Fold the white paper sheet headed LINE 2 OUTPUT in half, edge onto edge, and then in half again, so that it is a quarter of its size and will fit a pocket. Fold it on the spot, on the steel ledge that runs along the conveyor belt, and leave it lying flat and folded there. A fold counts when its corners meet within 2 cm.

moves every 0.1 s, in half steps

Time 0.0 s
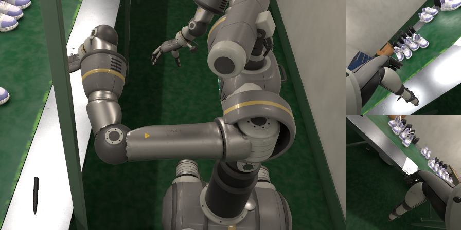C546 R520738549500600500400500503081t513490603i518589604m503590605r489590602l476588586e574626571 L446696468500600500600500497081t513510603i518411604m503410605r489410602l476412586e485673391

hold
Lt506497501i500497499m500499500
Lt531478501i501492497m500492499r500497499
Lt549452489i503479488m500478494r499490496l498496498
Lt543430472i504474481m500472489r497477487l495492494
Lt510425460i504477481m500475486r496474483l492487488
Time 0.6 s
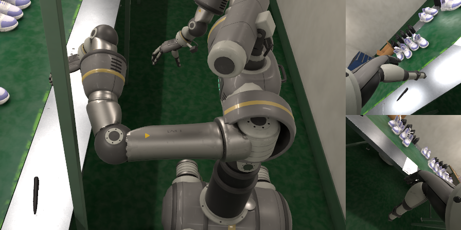C546 R520738549500600500400500503081t513490603i518589604m503590605r489590602l476588586e574626571 L446696468500600500600500498065t562469595i520393594m503390600r488399598l475410584e485673391

Lt488446469m500482486r497483488l492488488
Lr498492493
Lt489489494m500494495r499495495
Lt493495498
Rm500499500
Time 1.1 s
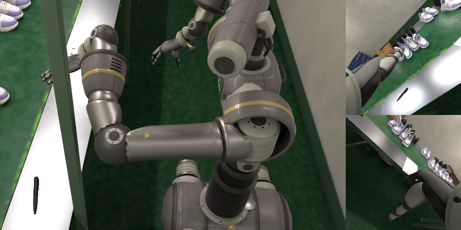C546 R520738549500600500400500502081t513490603i518589604m503590605r489590602l476588586e574626571 L446696468500600500600500498025t549414563i522382585m503371586r485379582l467399575e485673391

Ri498500500m500484499r500491501l500498501 Lm501500499l499497496
Ri496500500m500463488r500464495l502480506 Lt499500500m501499498l499498497
Ri496500500m501453468r502446473l505455497
Ri497500500m502464463r502456456l506448473 Lm500499498
Rm501484473l503467461
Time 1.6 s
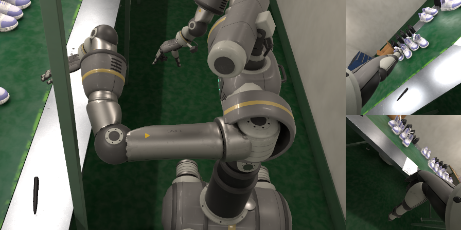C546 R520738549500600500400500503062t513490603i514589604m504541577r491536578l481543583e574626571 L446696468500600500600500498023t547413563i522382585m504372588r485378582l467399575e485673391

Rm501496488l502489470 L500500500
Rm500499494l500500486
Rt500503501i501500500m500500496r500501496l501501495
Rt502514502i505498501m500500497
Rt503523503i505487504
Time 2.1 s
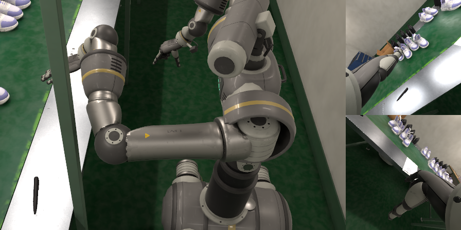C546 R520738549500600500400500502056t513493604i515588604m505537563r491534557l482533551e574626571 L446696468500600500600500498023t547413563i522382585m504373589r485378582l467399574e485673391

Rt503524502i504484504r500500499
Rt503521499i501484503
Ri500489501
Ri500493500
Ri500494500
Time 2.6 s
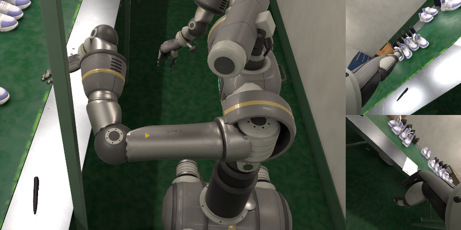C546 R520738549500600500400500502018t517522605i518568608m505537562r491534556l482533550e574626571 L446696468500600500600500498023t547413563i522382584m504373589r485378582l467399574e485673391

Ri500495500
Ri500495499
Li500498497l500498498
Ri500497499
Ri500496499 Ll500498498
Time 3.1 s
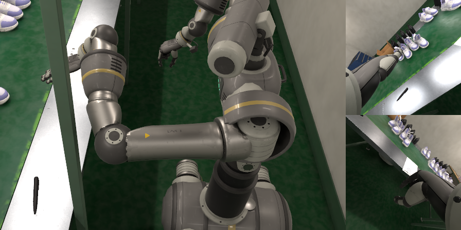C546 R520738549500600500400500502013t517523605i518561607m505537562r491534556l482533550e574626571 L446696468500600500600500498023t547413563i522382584m504373589r485378582l467397572e485673391

Ri500495498 Ll500498498
R499500501 Ll500498498
R496502507
R489506517503502500500e503512506
R481510526504504501500e506520511
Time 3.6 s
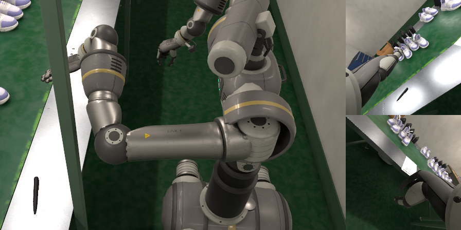C546 R518739551500600501400500504011t517523605i518556605m505537562r491534556l482533550e575627572 L446696468500600500600500498023t547413563i522382584m504373588r485378582l467395570e485673391

R472514535506504503500e506528514 Ll500501501
R466518545506506503500e505534515
R459520552506506503500e505542518
R452522556504508504500e505548521
R445522561503510506500e502556521
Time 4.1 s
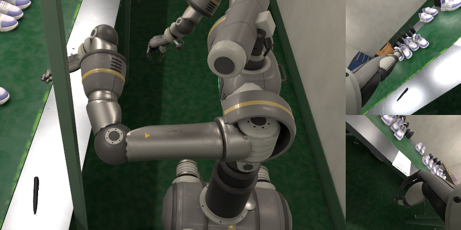C546 R507745565497600506401496510011t517523605i518556605m505537562r491534556l482533550e576638576 L446696468500600500600500498023t547413563i522382584m504373588r485378582l467396571e485672391

R436522561503510506500e499562521
R429522559502508507500e490566519
R422520558497508509500e489570517
R415516554495510509500e483576514
R410512550495510511500e479576510
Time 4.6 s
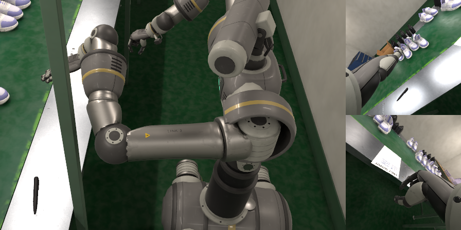C546 R485750582490599504402490519011t517523605i518556605m505537562r491534556l482533550e573657581 L446696468500600500600500498023t547413563i522382584m504373588r485378582l467396571e485672391

R406510543492508514500e469578503
R400504540489508517500
R396500533490508516500
R403500518495506509500
R409498499497500503500e439554486
